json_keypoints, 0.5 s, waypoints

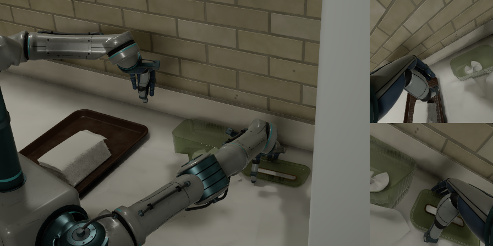R 763 -66 17, -4 24 -97, 98 21 1, 93, tips -4 -16 116, 23 101 119, 4 105 120, -15 106 117, -29 116 87. L 590 185 241, 0 0 -100, -88 -47 0, 22, tips 15 -29 121, 21 -66 123, 4 -66 122, -13 -67 119, -28 -68 108. Camera -380 -960 1079, 59 61 -53, 69 -72 -6
{"right": {"points": [767.9, -95.1, 133.7, 707.9, -78.0, 16.6, 818.5, -54.3, 18.0], "thumb": [-3.7, -16.1, 115.9], "index": [22.6, 100.9, 119.2], "middle": [3.5, 105.0, 119.9], "ring": [-14.7, 106.3, 116.6], "little": [-29.1, 115.8, 86.7]}, "left": {"points": [589.8, 184.8, 360.5, 571.1, 175.4, 240.5, 608.5, 195.4, 240.6], "thumb": [15.2, -28.7, 121.5], "index": [21.2, -66.1, 122.8], "middle": [4.2, -66.1, 122.5], "ring": [-12.6, -66.6, 119.4], "little": [-28.0, -68.0, 107.9]}}

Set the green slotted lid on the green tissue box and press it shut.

{"right": {"points": [765.8, -95.4, 156.7, 707.6, -78.1, 39.7, 814.3, -55.2, 40.9], "thumb": [-5.4, -6.2, 117.7], "index": [22.1, 95.2, 120.8], "middle": [3.1, 100.8, 120.4], "ring": [-14.3, 98.1, 118.7], "little": [-29.0, 115.8, 86.6]}, "left": {"points": [590.0, 184.7, 360.4, 571.2, 175.3, 240.4, 608.7, 195.3, 240.4], "thumb": [15.3, -28.7, 121.5], "middle": [4.3, -66.2, 122.4], "ring": [-12.5, -66.5, 119.0]}}
